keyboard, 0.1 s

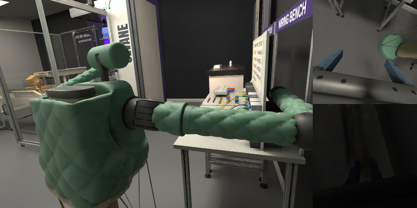R 714 423 1088, 23 82 52, 91 0 -41, 24. L -366 208 1492, 40 91 -12, -29 0 -96, 110. Base. Camera 1374, -2 24 97, 100 10 0

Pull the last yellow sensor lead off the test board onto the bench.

R> d1 f11 w3
